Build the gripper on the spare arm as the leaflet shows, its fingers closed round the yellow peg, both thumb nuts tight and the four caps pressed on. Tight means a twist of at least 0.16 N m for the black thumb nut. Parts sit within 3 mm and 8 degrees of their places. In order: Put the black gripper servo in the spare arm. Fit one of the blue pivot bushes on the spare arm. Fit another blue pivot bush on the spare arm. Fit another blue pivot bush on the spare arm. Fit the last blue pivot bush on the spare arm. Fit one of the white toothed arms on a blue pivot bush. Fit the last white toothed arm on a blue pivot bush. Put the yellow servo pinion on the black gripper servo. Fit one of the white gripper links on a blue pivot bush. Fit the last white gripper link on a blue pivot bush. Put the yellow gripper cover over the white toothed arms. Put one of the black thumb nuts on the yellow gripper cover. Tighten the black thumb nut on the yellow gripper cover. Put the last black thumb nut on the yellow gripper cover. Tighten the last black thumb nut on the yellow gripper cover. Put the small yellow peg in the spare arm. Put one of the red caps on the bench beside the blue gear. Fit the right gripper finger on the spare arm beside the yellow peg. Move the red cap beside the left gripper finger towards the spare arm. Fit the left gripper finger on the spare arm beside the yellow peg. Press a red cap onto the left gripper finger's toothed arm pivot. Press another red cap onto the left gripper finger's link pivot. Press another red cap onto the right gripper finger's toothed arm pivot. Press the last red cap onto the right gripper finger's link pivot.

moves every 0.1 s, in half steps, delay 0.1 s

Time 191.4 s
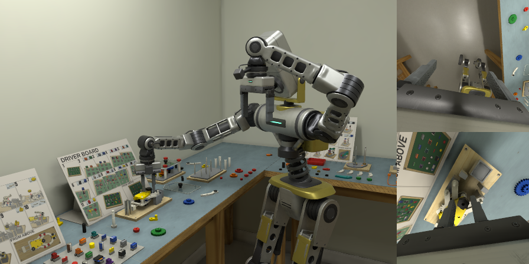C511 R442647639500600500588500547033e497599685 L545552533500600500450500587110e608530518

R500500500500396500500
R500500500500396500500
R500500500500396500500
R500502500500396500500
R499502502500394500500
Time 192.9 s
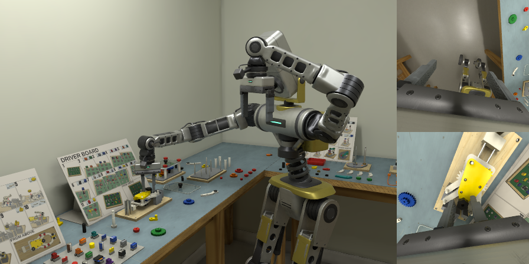C511 R442647639500600500411500454033e494591689 L545552533500600500450500587110e607530518

R498500499500396500500
R498500499500394500500
R500500500500394500500
R502500501500404500500
R502498501501440498500
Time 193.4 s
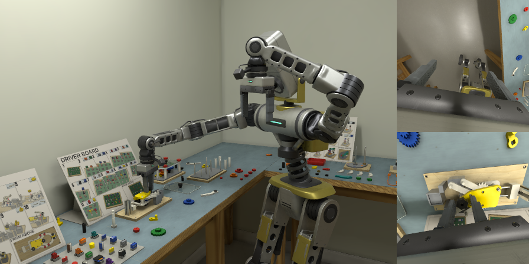C511 R442647639500600500481500402033e494589689 L545552533500600500450500587110e607530518

R500498500
R498500499500498500500
R500502500500500500467
hold
R501500498
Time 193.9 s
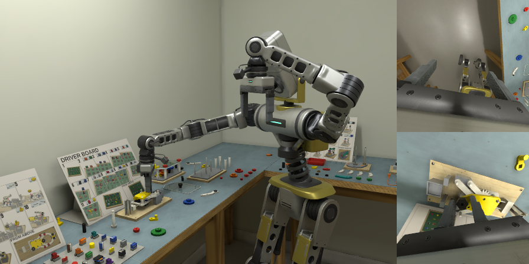C511 R442647639500600500498500400023e493589689 L545552533500600500450500587110e607530518

hold
R501500498500508500500
R501500498500546500500
R500500500500584500500
R500500500500600500500e504514499
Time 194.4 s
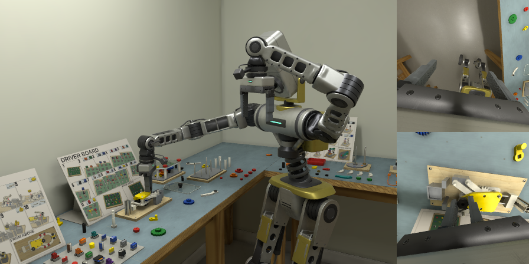C511 R442647639500600500465500406023e494589689 L545552533500600500450500587110e607530518

R501500498499604502500
R501500498499606502500
R501502498500606500500
R499502498498604499500
R499502498498604499500
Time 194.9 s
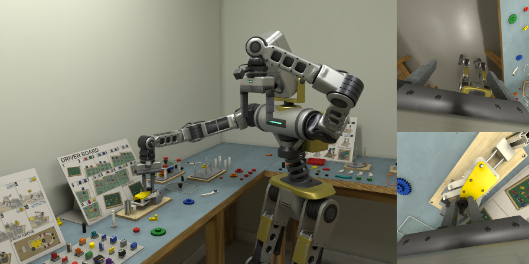C511 R442647639500600500401500489023e494592689 L545552533500600500450500587110e607530518

R499502498500604500500
R499500498500604500500
R499502498499606502500
R499502498499606502500
R498502499500604500500
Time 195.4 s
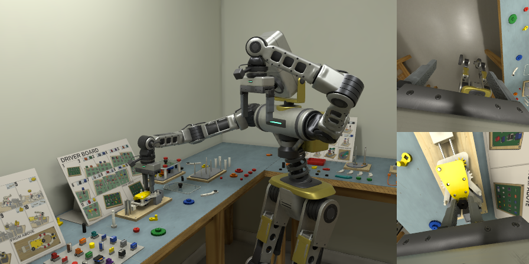C511 R442647639500600500438500578023e495594688 L545552533500600500450500587110e607530518

R498502499500604500500
R499502498500606500500
R499504498500606500500e505516491
R499504498500604500500
R496504499500604500500
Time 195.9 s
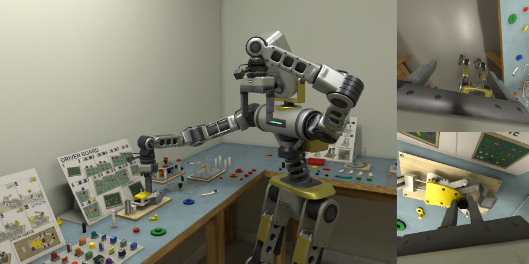C511 R442647639500600500533499595023e496597686 L545552533500600500450500587110e607530518

R496504499499604502500
R496504499499604502500
R496504499500606500500
R496504499500606500500
R496504499499604502500
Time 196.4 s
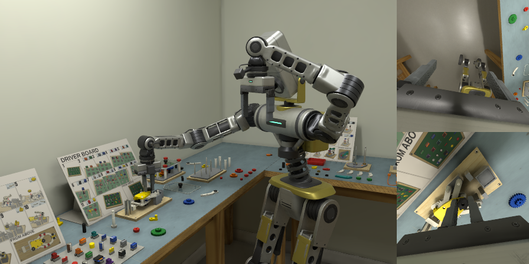C511 R442647639501600500597499523023e497600685 L546552533500600500450500587110e607530518

R496504499499604502500e507518490
R496504499500606500500
R496504499500598500515
R496504499500560500510
R500502500500520500500
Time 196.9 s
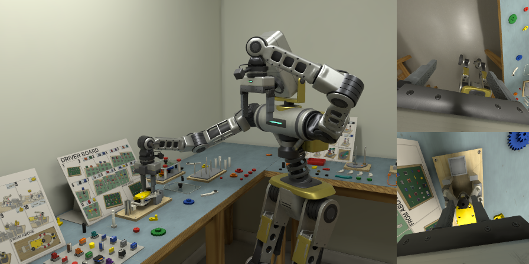C511 R442648638501600500586499450033e498603682 L545552533500600500450500587110e607530518

hold
hold
hold
R498500499500456500500
R500500500500410500500
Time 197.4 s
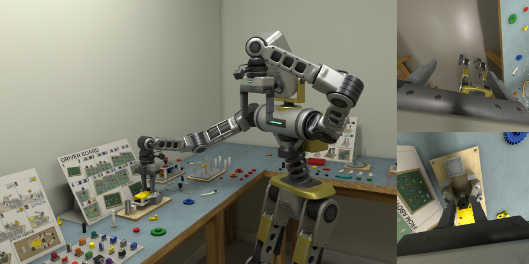C511 R442648638500600500592500461033e498603683 L545552533500600500450500587110e607530518

R500500500500396500500
R500500500500396500500
R500500500500396500500
R501500498500394500500
R501500498500394500500
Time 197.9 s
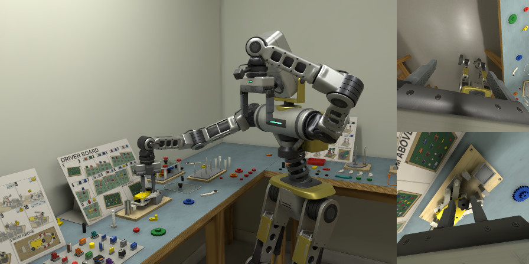C511 R442648638500600500582500557033e496599685 L545552533500600500450500587110e607530518

R499500502500396500500
R499500502500396500500
R500500500500396500500
R501500498500396500500
R500500500498394499500
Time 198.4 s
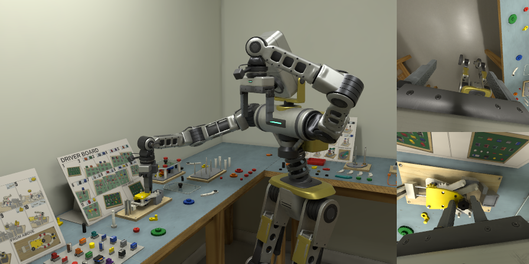C511 R442648638500600501496499600033e495596687 L545552533500600500450500587110e607530518

R499500502498394499500e499496504
R500500500500396500500
R501500498500396500500
R500498500500396500500
R500498500500396500500
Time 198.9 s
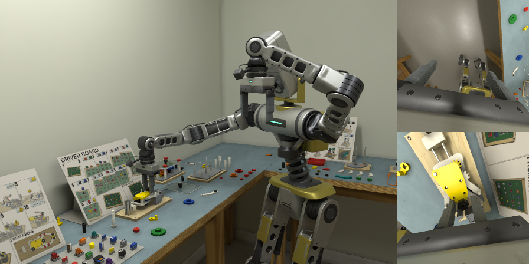C511 R442647638500600500409500541033e495594688 L545552533500600500450500587110e607530518

R500500500500394500500
R500500500500394500500
R500498500500396500500
R500500500500396500500
R501500498498396499500
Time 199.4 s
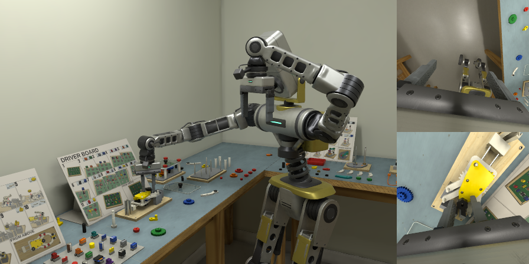C511 R442647639500600500411500454033e494591689 L545552533500600500450500587110e607530518

R500500500500396500500
R500500500500394500500
R500500500500394500500
R499500502500404500500
R500500500500440500500
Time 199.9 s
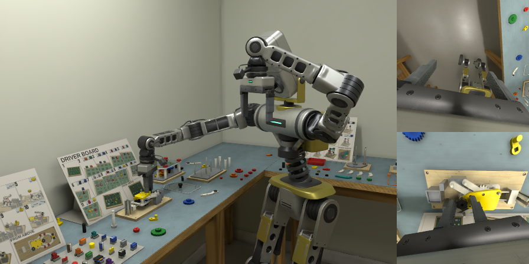C511 R442647638500600500489500401033e494589689 L545552533500600500450500587110e607530518

hold
hold
R500500500500500500467
hold
hold
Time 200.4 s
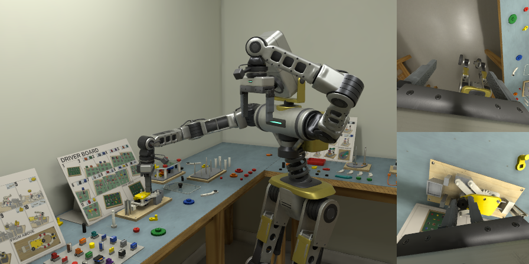C511 R442647639500600500499500400023e494589689 L545552533500600500450500587110e607530518

hold
R501500498500508500500
R501500498500544500500
R501500498500584500500
R501502498500602500500e503514497
R501502498500606500500
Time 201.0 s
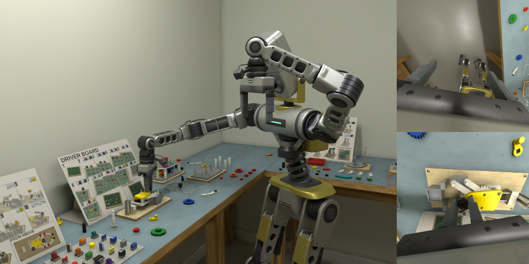C511 R442647639500600500448500414023e494590689 L545552533500600500450500587110e607530518

R501502498500606500500
R499502498500606500500
R499502498500606500500
R497502497500606500500
R497502495500606500500
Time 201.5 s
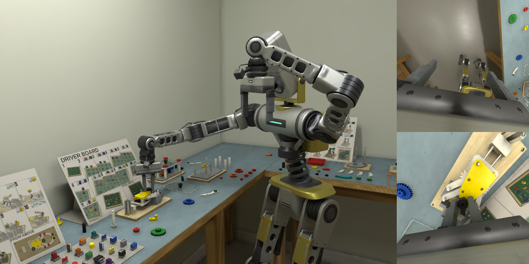C511 R442647639500600500401500488023e494592689 L546552533500600500450500587110e607530518

R497502495499606502500
R497502495499606502500
R495500495499608502500
R495500495499608502500
R495500495499606502500e505514491
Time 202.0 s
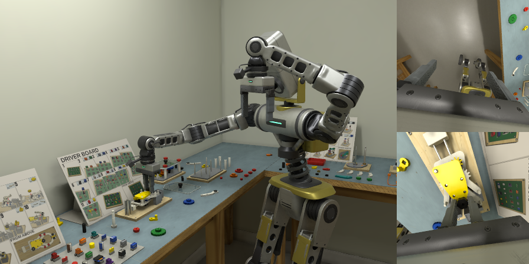C511 R443647639501600501445500584023e495594688 L545552533500600500450500587110e607530518

R495500496499606502500
R495500496499606502500
R495500496499606502500
R495500496499606502500
R496500499501606502500
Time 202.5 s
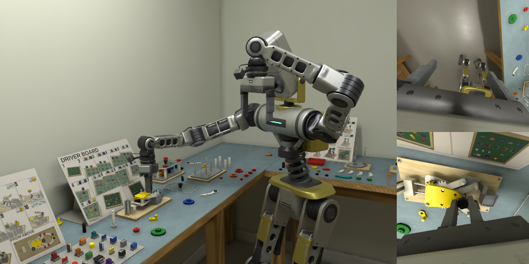C511 R443648639501600500541500591023e496598686 L545552533500600500450500587110e607530518

R496500499501606502500
R496500499501608502500
R496500499500608500500
R498502501500606500500
R498502501500606500500e507518490
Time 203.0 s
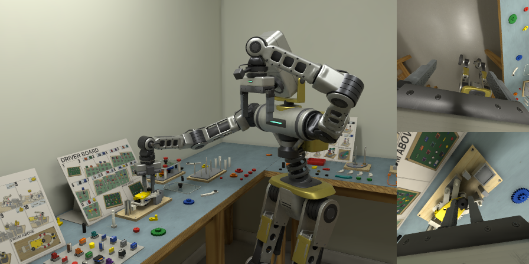C511 R442648638501600500597500524023e497600685 L545552533500600500450500587110e607530518

R500502500500606500500
R500502500500598500514
R500502500500560500510
R500500500500520500500
hold
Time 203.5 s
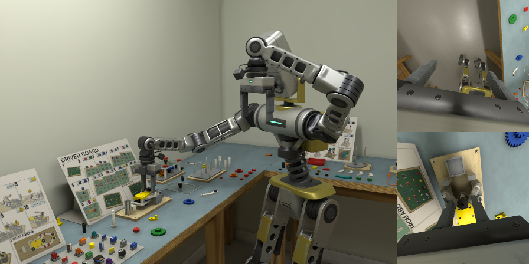C511 R442648638500600500586499449033e498603683 L545552533500600500450500587110e607530518

hold
hold
R500500500500456500500
R500500500500412500500
R501500498500396500500
R502500494498392499500
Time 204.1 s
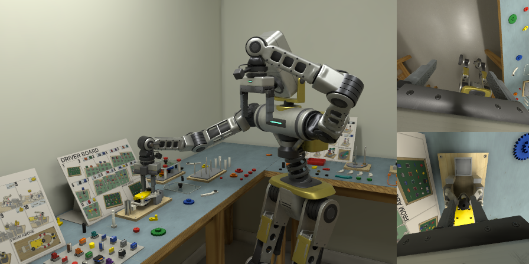C511 R442648640500600501599500488034e497601685 L545552533500600500450500587110e607530518

R504498487498392499500
R507498481496392499500
R510498474495390496500
R515498469495388495500
R522498465493386494500
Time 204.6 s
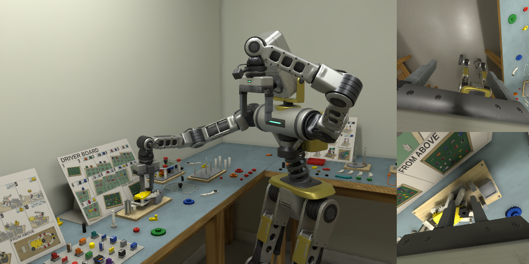C511 R439648643498600503565499576033e496597687 L545552534500600500450500587110e607530518

R530500461494384492500
R538502461495382488500
R529504479498384491500
R502502501499392496500
R499502504499394496500e499496502 L495500505
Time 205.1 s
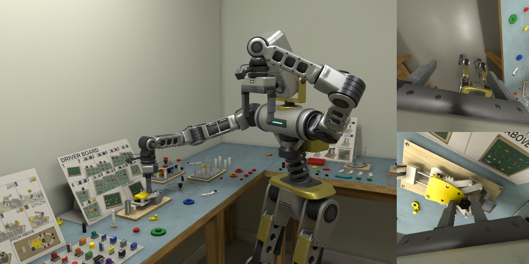C511 R442648638499600501467499594033e495595687 L546552533500600500450500586110e608530518

R501502504501394498500 L498500501
R499502502500394500500 L500500500
R500502500500394500500
R500502500500394500500
R501500496500394500500 L502500499
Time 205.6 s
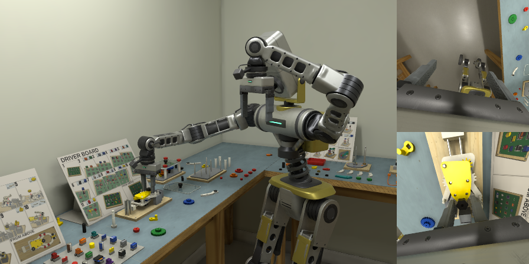C511 R442648640499600500403499522033e495593689 L545552533500600500450500587110e607530518

R503498490498394499500
R505498483499394498500 L501500496
R508498477497392497500
R514498473495390496500
R521498469495388495500
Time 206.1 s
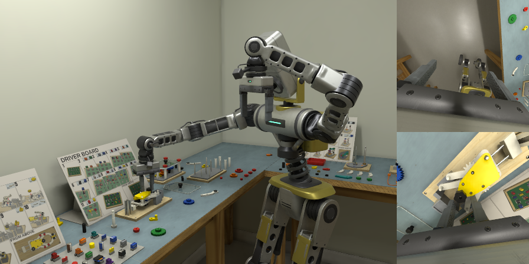C511 R439648643497600502426500432034e494590690 L545552534500600500450500587110e607530518

R529498464496386493500
R537500463497390489466
R546502463496426486500
R533502478498470491500
hold
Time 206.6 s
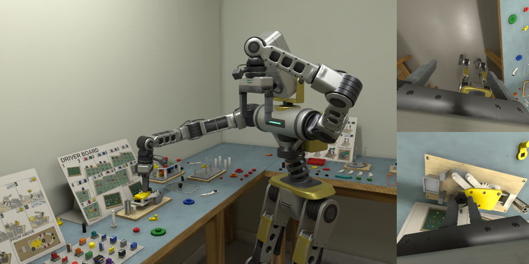C511 R439648639496600500497500400021e493589689 L545552533500600500450500586110e608530518

R526502495 L503498503
R526502497
hold
hold
R525502499500544492500
